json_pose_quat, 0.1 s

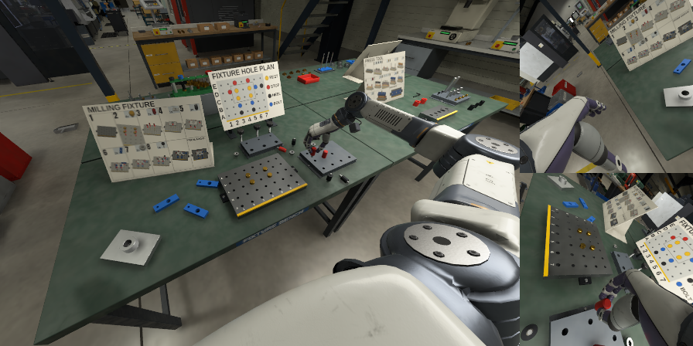R 520 -506 956, 0 -1 -100, 65 76 0, 13, tips 15 33 124, 24 60 125, 6 62 125, -9 40 58, -21 40 53. L 412 464 1136, 0 0 -100, -100 0 0, 96, tips 15 12 123, 21 -106 124, 4 -106 125, -13 -107 122, -28 -104 102. Base. Head -28 47. Camera 120 -38 1416, 61 -32 -73, -47 -88 0
{"right": {"position": [0.520, -0.506, 0.956], "rotation": [0.003, 0.345, 0.939, -0.003], "gripper": 0.013, "thumb": [0.015, 0.033, 0.124], "index": [0.024, 0.060, 0.125], "middle": [0.006, 0.062, 0.125], "ring": [-0.009, 0.040, 0.058], "little": [-0.021, 0.040, 0.053]}, "left": {"position": [0.412, 0.464, 1.136], "rotation": [0.000, -0.707, 0.707, 0.000], "gripper": 0.096, "thumb": [0.015, 0.012, 0.123], "index": [0.021, -0.106, 0.124], "middle": [0.004, -0.106, 0.125], "ring": [-0.013, -0.107, 0.122], "little": [-0.028, -0.104, 0.102]}, "base": [0.000, 0.000, 0.000], "head": [-0.485, 0.813]}

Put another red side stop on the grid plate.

{"right": {"position": [0.529, -0.449, 0.965], "gripper": 0.000, "thumb": [0.016, 0.041, 0.121], "index": [0.023, 0.057, 0.124], "middle": [0.006, 0.057, 0.124], "ring": [-0.010, 0.041, 0.057], "little": [-0.021, 0.041, 0.052]}}
